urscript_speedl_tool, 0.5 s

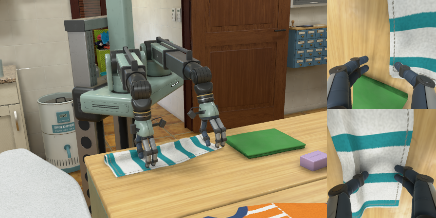R -85 535 1143, 1 100 -1, 46 -2 -89, 58, tips 0 -38 145, 12 37 147, -12 37 147. L 159 512 1207, 14 95 -27, -44 31 84, 58, tips 0 38 145, 12 -37 147, -12 -37 147. Camera 1404, -1 30 95, 100 4 0

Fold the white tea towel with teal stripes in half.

speedl(in_tool([0.000, 0.000, 0.000, 0.00, 0.00, 0.00]), a=5) # right
rq_move(137) # right
set_thumb([0.000, 0.000, 0.000]) # right
set_index([0.000, 0.000, -0.002]) # right
set_middle([0.000, 0.000, 0.000]) # right
speedl(in_tool([-0.001, 0.004, 0.016, 0.00, 0.00, 0.00]), a=5) # left
rq_move(136) # left
set_thumb([0.000, 0.000, 0.000]) # left
set_index([0.000, 0.000, 0.000]) # left
set_middle([0.000, 0.000, 0.000]) # left
